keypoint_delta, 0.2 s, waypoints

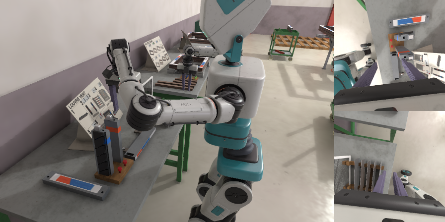R 143 587 1422, 0 100 0, 96 0 -29, 26. L -156 442 835, 3 99 10, -96 0 29, 90. Base. Camera 772, 1 47 88, 100 -2 0

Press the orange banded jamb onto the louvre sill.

R500500500 L473508513500499502500500502 B500500500
